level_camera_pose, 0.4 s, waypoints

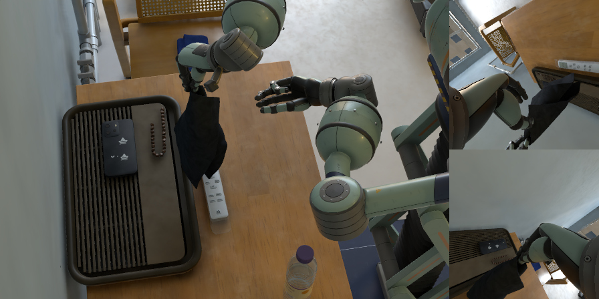R -67 1215 977, -5 100 4, -75 -7 66, 0, tips 15 42 126, 25 52 126, 7 52 126, -10 43 56. L 87 1287 981, -97 10 -23, 15 -52 -84, 39, tips 15 -20 124, 24 -74 125, 7 -74 125, -10 -40 66. Camera 1578, 0 83 56, 100 0 0
R483804494495600504425493566000t500500500i500500500m500500500r500500500 L522822495403510477515448416039t500500500i500500500m500500500r500500500

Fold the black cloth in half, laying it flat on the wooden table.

R484804491495600505426493567000t505542479i494480491m498481488 L520823495405509469523450417039t501500499i499500501
